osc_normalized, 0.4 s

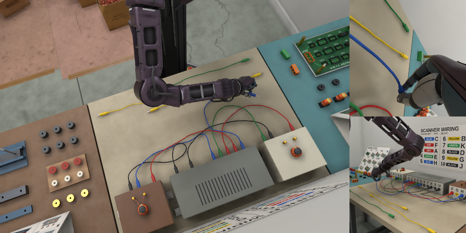R 424 -16 60, 57 24 -79, -39 92 0, 1, tips 12 29 105, 13 49 107, 5 37 57, -8 35 50, -18 34 45. Base. Camera 544 -514 965, -28 23 -93, 72 69 -5

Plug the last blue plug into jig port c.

[0.219, -0.024, 0.004, -0.011, 0.000, -0.360, 1.00, 0.007, 0.010, -0.006, 0.006, -0.005, -0.002, 0.000, 0.000, 0.000, 0.000, 0.000, 0.000, 0.000, 0.000, 0.000, 0.000, 0.000, 0.000]
